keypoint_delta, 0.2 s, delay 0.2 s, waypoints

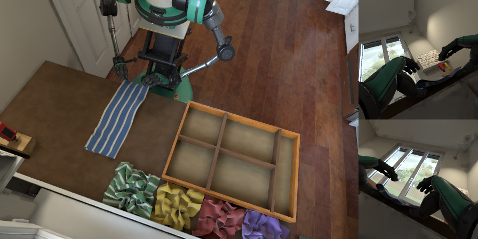R -232 1006 786, 30 21 -93, 6 -98 -20, 59, tips 15 10 124, 21 85 126, 4 84 126, -13 84 121, -27 85 110. L -118 1006 749, -77 21 -60, 17 98 12, 57, tips 15 -11 124, 21 -84 125, 4 -83 126, -12 -84 122, -28 -86 110. Base. Camera 1764, 6 88 47, 100 -7 0

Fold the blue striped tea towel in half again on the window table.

R498513501500485496499514502t500507500i500492500m500491500r500492500l500494500 L501512500496487500502516503t500493500i500508500m500509499r500508500l500507500 B500500500
